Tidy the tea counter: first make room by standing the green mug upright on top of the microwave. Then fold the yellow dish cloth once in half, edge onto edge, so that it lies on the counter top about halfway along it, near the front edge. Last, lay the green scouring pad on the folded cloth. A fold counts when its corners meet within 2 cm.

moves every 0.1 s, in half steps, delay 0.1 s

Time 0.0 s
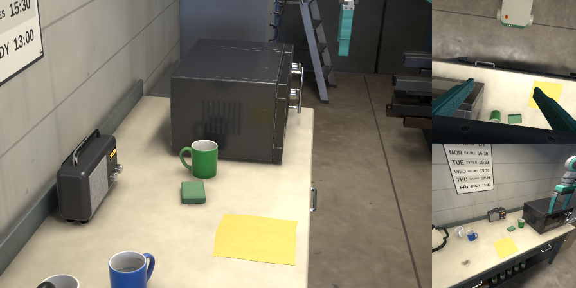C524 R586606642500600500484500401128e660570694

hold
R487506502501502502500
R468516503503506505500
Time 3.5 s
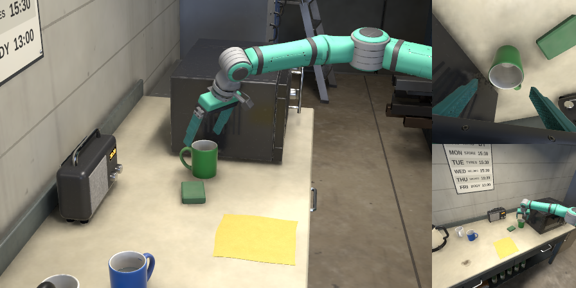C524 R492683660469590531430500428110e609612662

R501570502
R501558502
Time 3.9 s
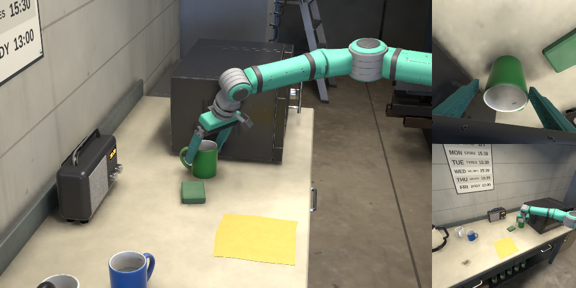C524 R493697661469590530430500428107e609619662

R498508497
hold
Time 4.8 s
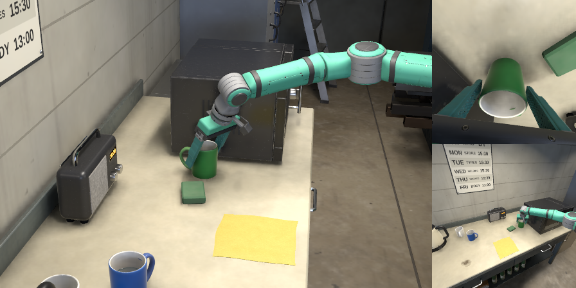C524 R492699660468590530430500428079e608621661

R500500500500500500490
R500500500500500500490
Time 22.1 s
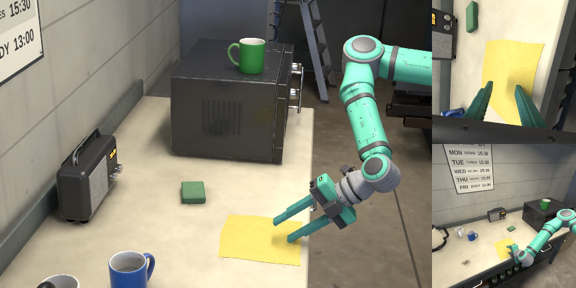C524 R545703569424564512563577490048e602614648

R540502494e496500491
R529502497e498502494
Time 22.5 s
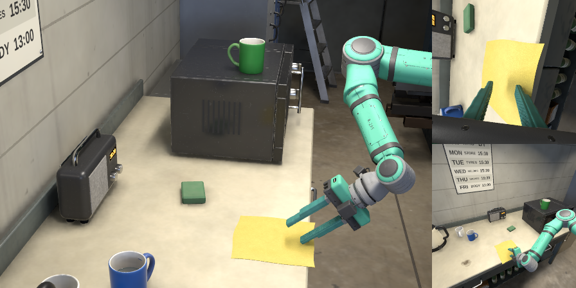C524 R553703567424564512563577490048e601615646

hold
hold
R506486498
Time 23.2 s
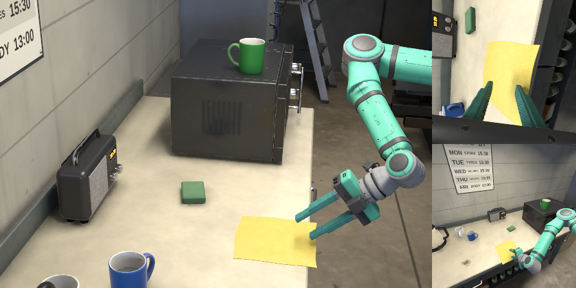C524 R561699566424564512564576490048e601613646

R545528491e491526477
R522540497e493534483
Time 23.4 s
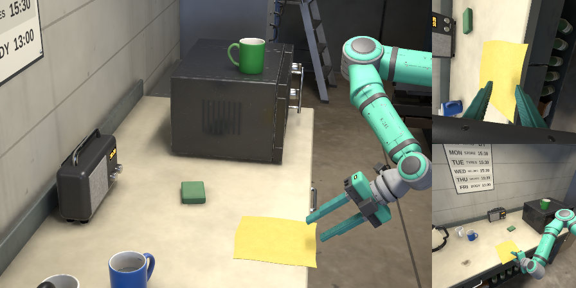C524 R566702565424564512564577490048e600616643

R500544500e496532491
R482540502e499524498
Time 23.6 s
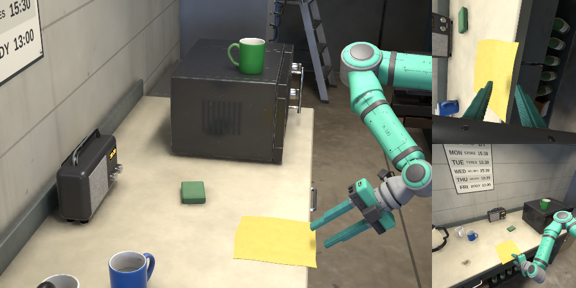C524 R567705565424564512563577490048e600618643

R472530505e501514502
R470518506e502506506
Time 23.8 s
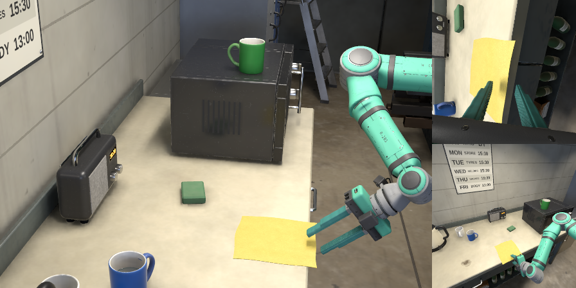C524 R564709566424564512563577490048e600621642

R473506504500500500494e502498506
R485492503
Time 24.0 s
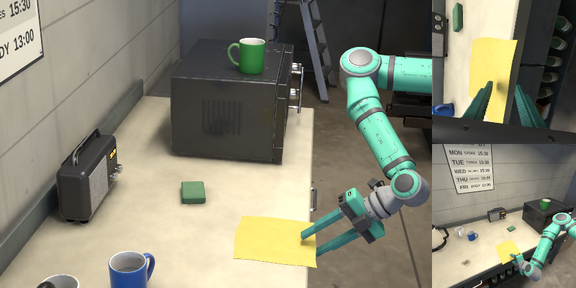C524 R561711566424564512564577490048e600621643

R497482499500500500487
R506478498
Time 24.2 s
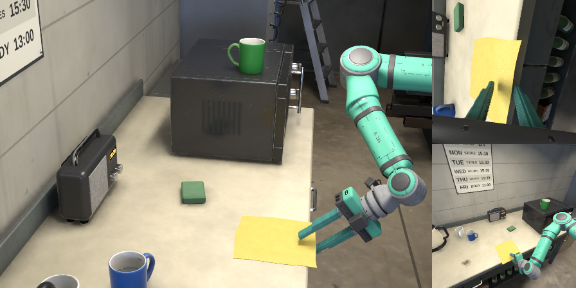C524 R560710566424564512564577490032e600621643

R507482500500500500484
R507490500
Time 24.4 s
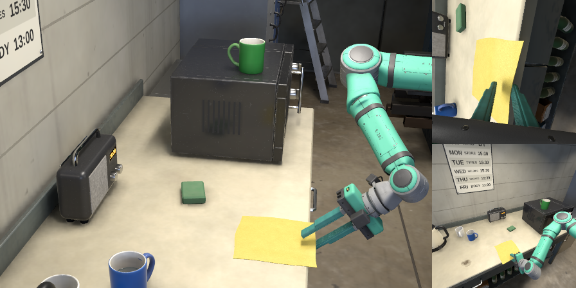C524 R561707566424564512564577490019e600619643

R509498499500500500484
R509506499
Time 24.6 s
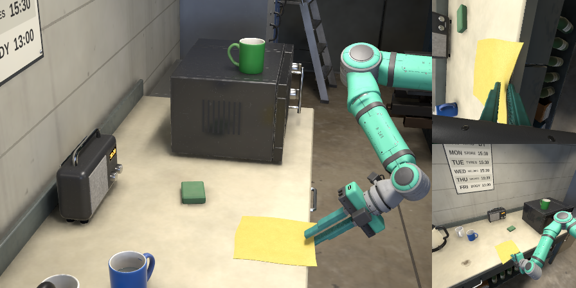C524 R561707566424564512564577490004e600619644

R509510499
hold
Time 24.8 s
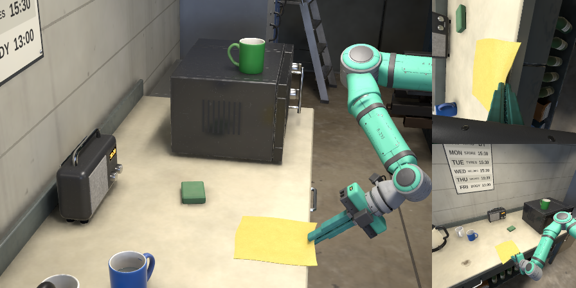C524 R563707566424564512563577490002e600620643

hold
hold
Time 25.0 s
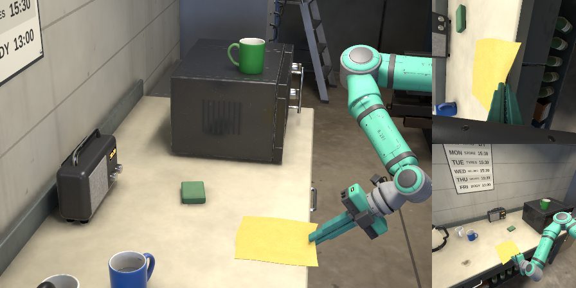C524 R563707566424564512563577490002e600620643

hold
R498500501496500483500
R497498502495500467500e513466533
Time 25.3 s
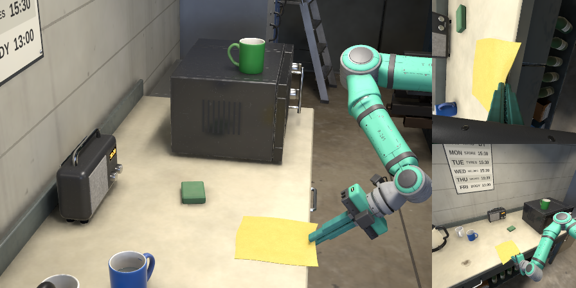C524 R563707566424564512563577490002e600620643

R494496502493500461500e515460536
R494494499493500461500
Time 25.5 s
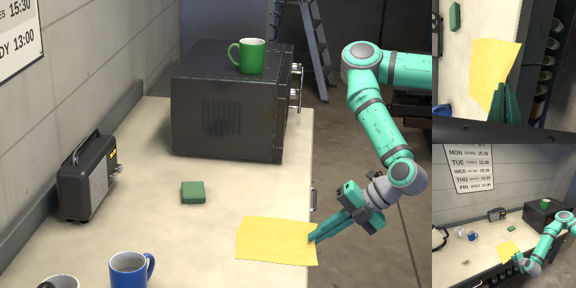C524 R562707566434575511574567489002e602615648

R496492501493500461500
R494492502494500460500
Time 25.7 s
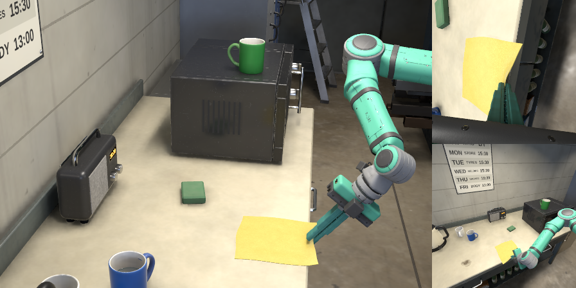C524 R562707566443582509581558488002e603613650

R494492502494500460500
R493492500493500461500
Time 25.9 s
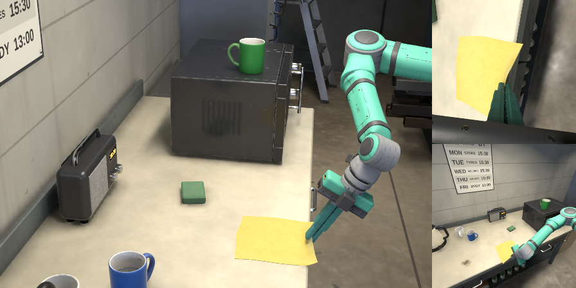C524 R561706566456589508588545486002e604611652

R492492503493502461500
R494492502493500461500
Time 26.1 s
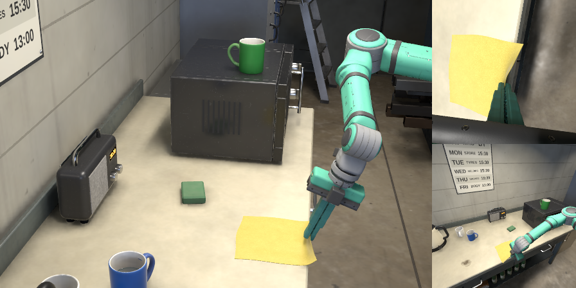C524 R561705566469595505594531485002e604611653

R493492500493500461500
R493492500496500462500e490514478
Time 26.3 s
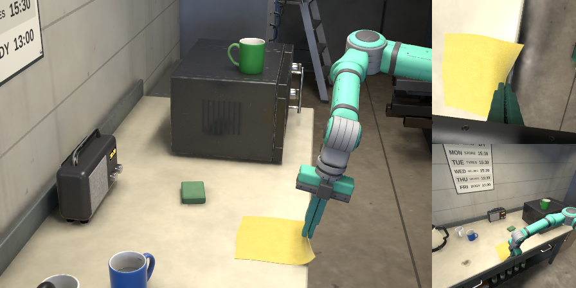C524 R560704567484599502597517485002e604612653

R491492501496500462500e487516470
R491492501494500463500e485524467
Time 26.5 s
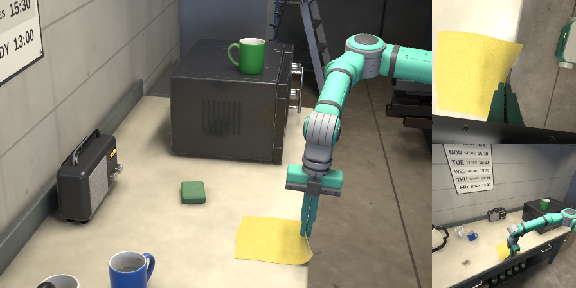C524 R559703567502600500599498485002e602615650

R489494502493500461500e483530461
R487492502496500462500
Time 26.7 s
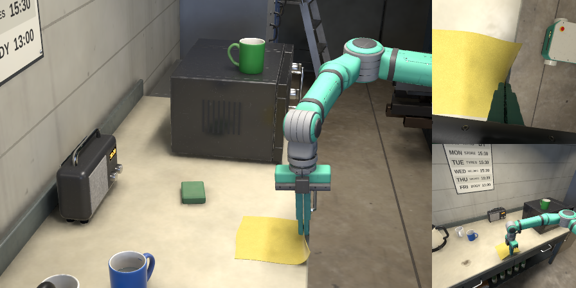C524 R558702567513599498598487485002e602617648

R484494501496500462500
R482494502496500462500
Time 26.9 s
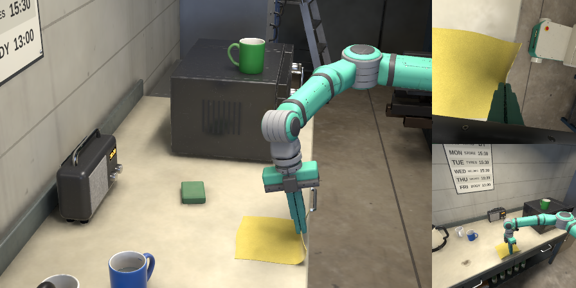C524 R556701567528596495595472485002e600620643

R477494506495500465500
R472494505497500468500
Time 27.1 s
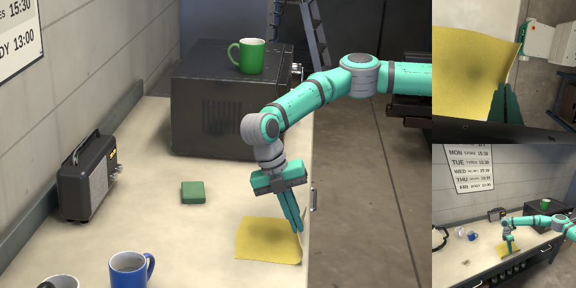C524 R555700567542591493590458486002e597624635

R463496506499500477500
R453496506
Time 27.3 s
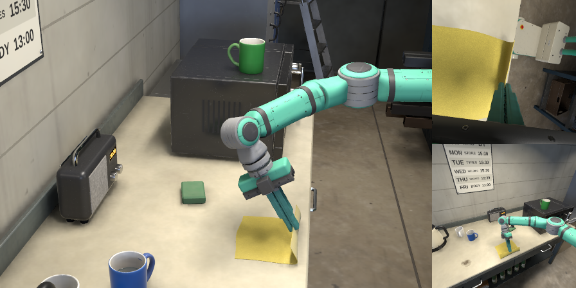C524 R551700568555583491582444487002e595629619

R445498509503500508500
R439504510504500524500
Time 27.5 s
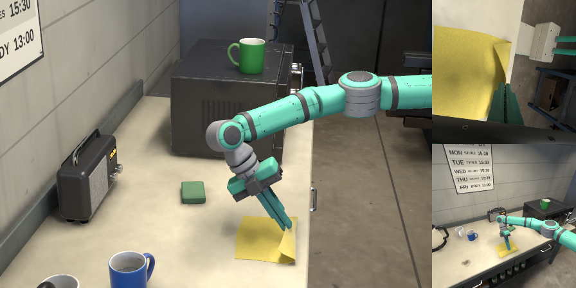C524 R546699568556582491581443488002e594629611

R433510512506500530500e499476503
R432516510506500530500e498480501
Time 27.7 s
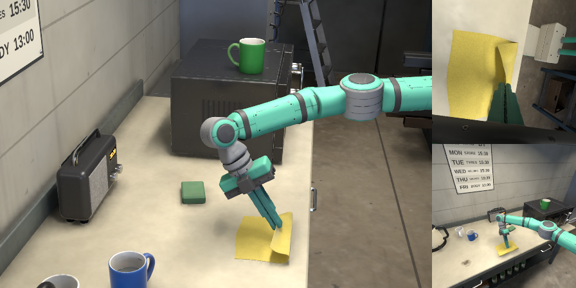C524 R541700569551586492585449487002e594628611

R438520509505500528500e499488503
R446522510503500525500
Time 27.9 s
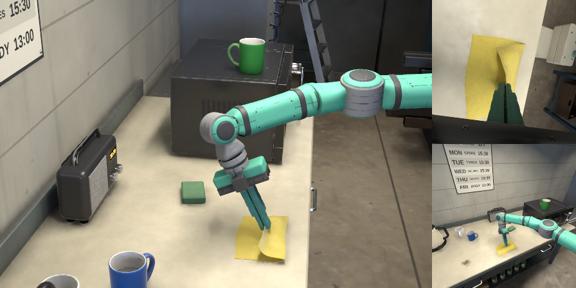C524 R532702571539592494591461486002e594625610

R460518506502500518500
R473514504502500513500
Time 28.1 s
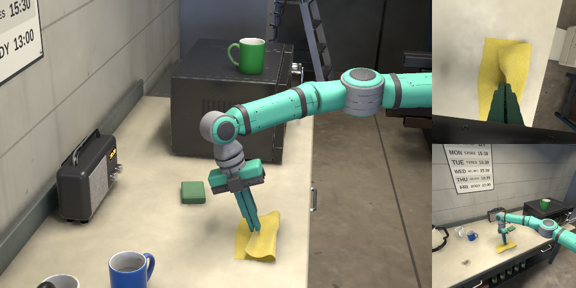C524 R528704571533594495593467486002e594625610

R486508500
hold
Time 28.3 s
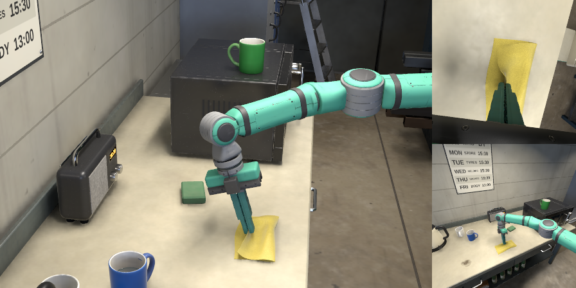C524 R525705572528596496595471485002e594625611

R499502498
hold
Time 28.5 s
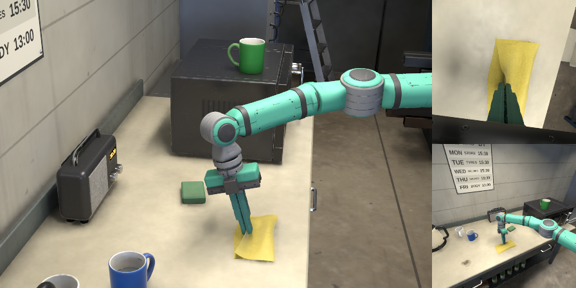C524 R524706572527596496595472485002e594626611

R500500500
hold
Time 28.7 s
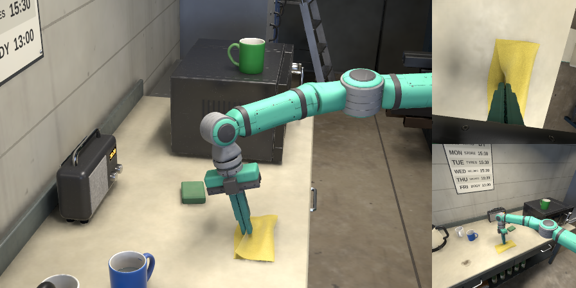C524 R524706572527596496595472485002e594626610

R500500500500500500518
R496498501
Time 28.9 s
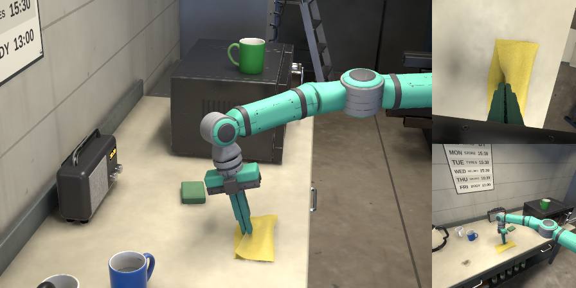C524 R524706572527596496595472485002e594626611

R493494500500500500526
R487484502501500502500
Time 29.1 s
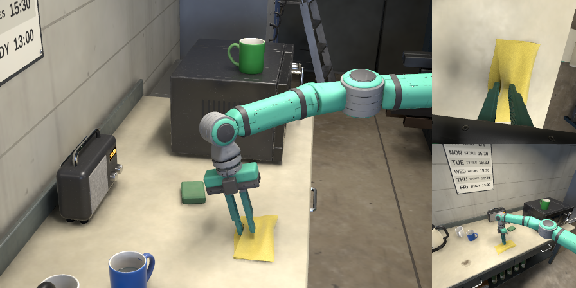C524 R523705572527596496595472485030e594626609

R481474504502502506500
R479462505502506506500
